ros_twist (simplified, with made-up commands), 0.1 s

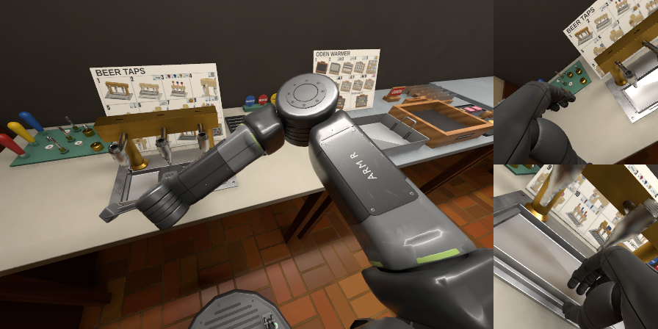R 498 80 37, 26 -2 -96, 96 5 26, 18, tips 14 31 124, 21 64 125, 3 63 125, -12 64 122, -27 65 110. L 391 321 378, 0 0 -100, -100 0 0, 96, tips 15 12 123, 21 -106 124, 4 -106 125, -13 -107 122, -28 -104 102. Base. Head -17 38. Camera 161 -23 477, 64 -24 -73, -29 -95 5

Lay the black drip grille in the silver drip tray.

right_twist: {linear: {x: -0.001, y: 0.001, z: 0.034}, angular: {x: 0.00, y: 0.00, z: 0.00}}
right_gripper: {position: 0.018}
right_thumb: {thumb_x: 0.000, thumb_y: 0.000, thumb_z: 0.000}
right_index: {index_x: 0.000, index_y: 0.000, index_z: 0.000}
right_middle: {middle_x: 0.000, middle_y: 0.000, middle_z: 0.000}
right_ring: {ring_x: 0.000, ring_y: 0.000, ring_z: 0.000}
right_little: {little_x: 0.000, little_y: 0.000, little_z: 0.000}
left_twist: {linear: {x: 0.000, y: 0.000, z: 0.000}, angular: {x: 0.00, y: 0.00, z: 0.00}}
left_gripper: {position: 0.096}
left_thumb: {thumb_x: 0.000, thumb_y: 0.000, thumb_z: 0.000}
left_index: {index_x: 0.000, index_y: 0.000, index_z: 0.000}
left_middle: {middle_x: 0.000, middle_y: 0.000, middle_z: 0.000}
left_ring: {ring_x: 0.000, ring_y: 0.000, ring_z: 0.000}
left_little: {little_x: 0.000, little_y: 0.000, little_z: 0.000}
cmd_vel: {linear: {x: 0.000, y: 0.000}, angular: {z: 0.00}}
head: {pan: 0.00, tilt: 0.00}
